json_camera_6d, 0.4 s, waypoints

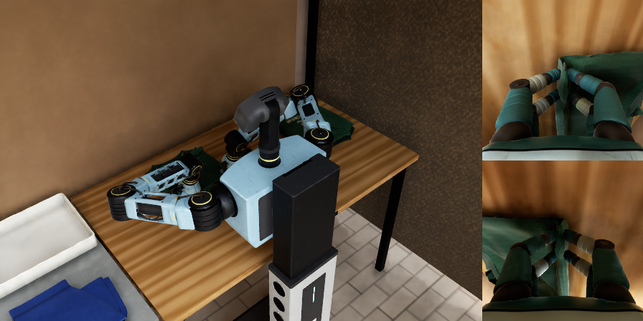R -44 68 2004, -11 63 77, 61 65 -44, 2, tips 18 -12 128, 19 7 127, -19 8 127, -19 -12 129. L -203 155 1910, -11 63 77, -62 -65 44, 4, tips 19 11 129, 19 -9 128, -19 -9 128, -19 10 129. Base. Camera 1364, -4 -77 -64
{"right": {"position": [-0.044, 0.068, 2.004], "rotation": [0.782, -0.424, 0.456, 0.613, 0.653, -0.445], "gripper": 0.002, "thumb": [0.018, -0.012, 0.128], "index": [0.019, 0.007, 0.127], "middle": [-0.019, 0.008, 0.127], "ring": [-0.019, -0.012, 0.129]}, "left": {"position": [-0.203, 0.155, 1.910], "rotation": [-0.779, 0.428, -0.459, -0.618, -0.649, 0.444], "gripper": 0.004, "thumb": [0.019, 0.011, 0.129], "index": [0.019, -0.009, 0.128], "middle": [-0.019, -0.009, 0.128], "ring": [-0.019, 0.010, 0.129]}, "base": [0.000, 0.000, 0.000]}

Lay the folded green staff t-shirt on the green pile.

{"right": {"position": [-0.043, -0.047, 1.894], "rotation": [0.782, -0.426, 0.455, 0.622, 0.579, -0.527], "gripper": 0.000, "thumb": [0.018, 0.011, 0.116], "index": [0.019, -0.022, 0.106], "middle": [-0.019, -0.023, 0.106], "ring": [-0.019, 0.023, 0.105]}, "left": {"position": [-0.201, 0.039, 1.801], "rotation": [-0.781, 0.425, -0.458, -0.623, -0.580, 0.524], "gripper": 0.000, "thumb": [0.019, -0.012, 0.116], "index": [0.019, 0.023, 0.106], "middle": [-0.019, 0.023, 0.105], "ring": [-0.019, -0.023, 0.105]}, "base": [0.000, 0.000, 0.000]}
